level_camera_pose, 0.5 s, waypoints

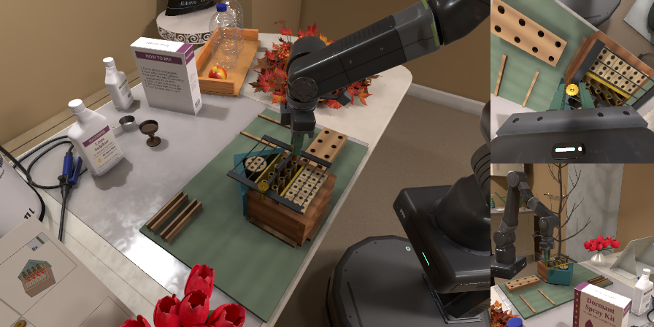R 114 513 542, 0 100 0, 1 0 -100, 25. Camera 671, -2 73 69, 100 2 0
R529628386500600500501500400025

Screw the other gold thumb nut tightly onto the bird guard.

R529628386500600500501500400044
